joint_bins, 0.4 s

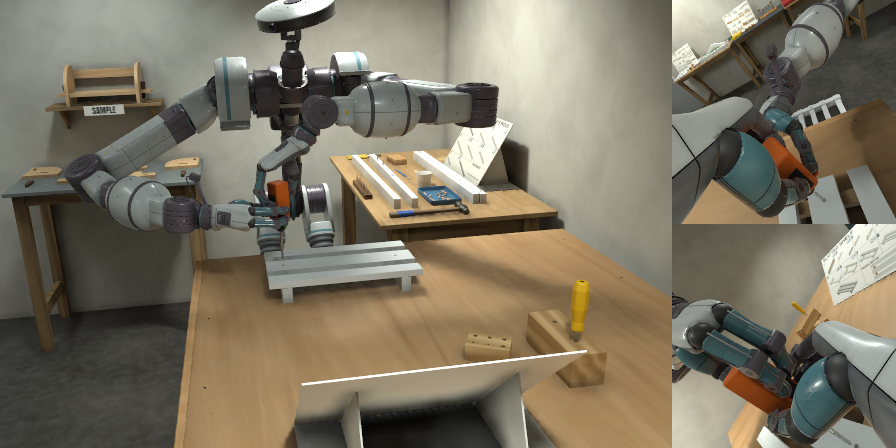R joints 48 63 -41 118 143 -34 1, 541 -99 1006, -40 91 -12, 91 40 0, 36, tips 23 28 153, 31 84 155, 6 86 154. L joints 114 35 -87 121 86 -57 8, 543 -94 1036, -3 2 -100, -19 98 2, 32, tips 36 -32 153, 28 -88 155, 6 -80 153. Torso joints 452. Base. Camera 2153 -198 1496, -94 15 -31, 16 99 -3

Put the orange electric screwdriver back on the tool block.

152 110 108 125 108 124 150 46 128 128 128 128 128 128 128 128 128 130 151 130 141 127 127 136 36 129 129 128 128 128 128 128 129 127 129 128 128 128
